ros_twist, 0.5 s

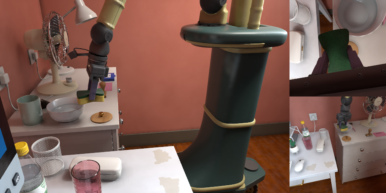R 607 255 924, 26 5 -97, 21 -98 1, 43. Camera 507 1037 1252, -12 -91 -41, -99 13 -1

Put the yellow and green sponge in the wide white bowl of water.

twist: {linear: {x: 0.168, y: -0.089, z: -0.006}, angular: {x: 0.00, y: 0.00, z: 0.14}}
gripper: {position: 0.040}
